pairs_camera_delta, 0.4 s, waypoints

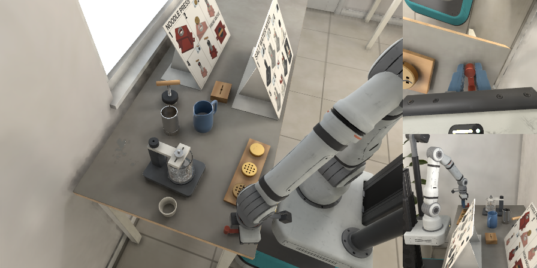R 120 282 755, -1 58 82, 2 82 -58, 19. Base. Camera 794, 1 -57 -82

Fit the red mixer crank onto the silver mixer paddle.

position x=+0 y=-3 z=-5 rotation rx=-0.1 ry=+0.3 rz=+0.3 grip=-17 | base forward=+1 left=+0 turn_left=+0.0
